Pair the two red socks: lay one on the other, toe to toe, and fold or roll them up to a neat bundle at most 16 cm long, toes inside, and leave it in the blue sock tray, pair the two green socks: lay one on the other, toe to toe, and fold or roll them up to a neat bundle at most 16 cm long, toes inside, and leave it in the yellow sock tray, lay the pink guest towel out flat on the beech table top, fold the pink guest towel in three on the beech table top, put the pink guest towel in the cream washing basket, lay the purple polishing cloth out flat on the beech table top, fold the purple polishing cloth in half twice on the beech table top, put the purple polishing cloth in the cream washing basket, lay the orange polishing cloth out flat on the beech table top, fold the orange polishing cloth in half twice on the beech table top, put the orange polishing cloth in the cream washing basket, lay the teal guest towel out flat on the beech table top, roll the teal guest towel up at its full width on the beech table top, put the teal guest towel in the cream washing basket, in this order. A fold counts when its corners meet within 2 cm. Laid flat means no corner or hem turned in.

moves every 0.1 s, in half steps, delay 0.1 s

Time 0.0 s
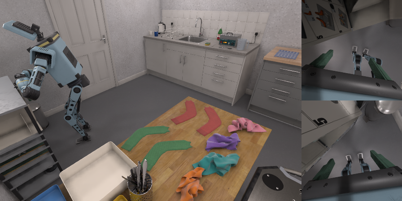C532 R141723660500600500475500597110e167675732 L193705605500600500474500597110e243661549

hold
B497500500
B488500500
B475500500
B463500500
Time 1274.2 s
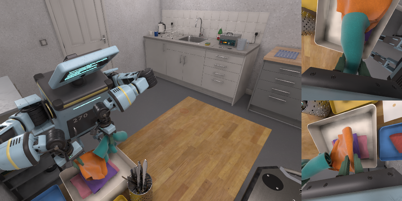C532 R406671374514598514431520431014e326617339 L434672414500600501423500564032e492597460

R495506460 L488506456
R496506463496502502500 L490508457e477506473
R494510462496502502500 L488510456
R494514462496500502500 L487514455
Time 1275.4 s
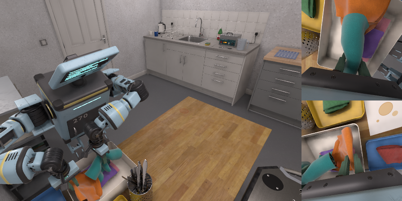C532 R404682356507600507429510430014e324621339 L428685391500600501423500564032e479608444

R498518499499500502500 L499518502
hold
hold
hold
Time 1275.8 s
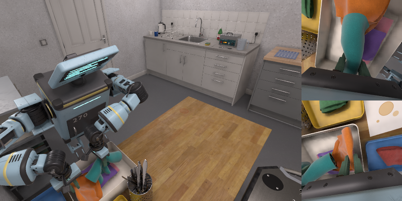C532 R404686355506600506429508430013e325621339 L428688391500600500423500564032e478609443

hold
hold
hold
hold
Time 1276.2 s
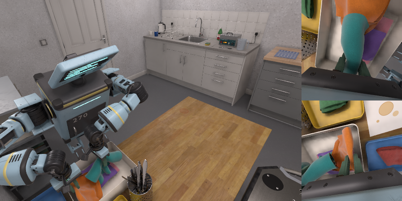C532 R404686355506600506429508430013e325621339 L428688391500600500423500564032e478609443

hold
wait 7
R499506502 L500506500
R499512502 L500512500
R497516501499500502500 L497518501
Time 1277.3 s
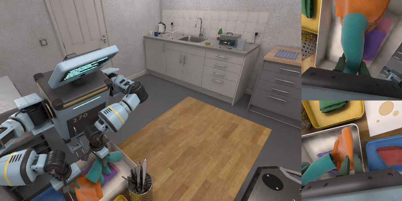C532 R404687355506600506429508430013e325621339 L428689391500600500423500564032e478610443

R497518501 L496518502
R496518502 L497520505
R494520506497500501500 L496520507
R492520509 L492520507
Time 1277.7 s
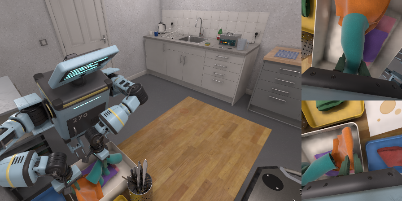C532 R403690356505600505429507430013e325623339 L427693391500600500423500564032e478612442

R491520511499500502500 L489520507
R490518513499500502500 L490520510
R489518515498500503500 L488518514
R489518515 L487518515
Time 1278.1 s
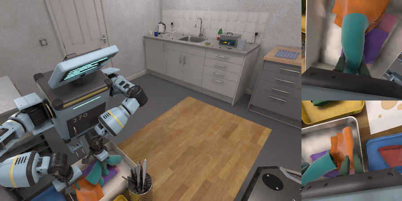C532 R401695358504600504429505430013e325624339 L425697393500600500423500564032e478614442

R487516515497500501500 L486518513
R487516515497500501500 L486518513e494502494
R488516514499500502500 L488516514
R489514512499500502500 L488514514
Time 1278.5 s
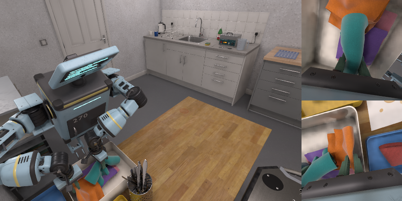C532 R398699362503600502429503429013e325626339 L422701396500600500423500564032e477616441

R489512512499500502500e499496502 L488510509
R488514514 L489512512
R489512512 L490510510
R490512510499500502500 L490512510
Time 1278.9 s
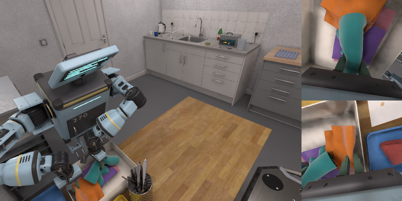C532 R396701364502600502429502429013e324627339 L420704399500600500423500564032e475616440

R492506507 L491508508
R494504506
L499502502
R500500500
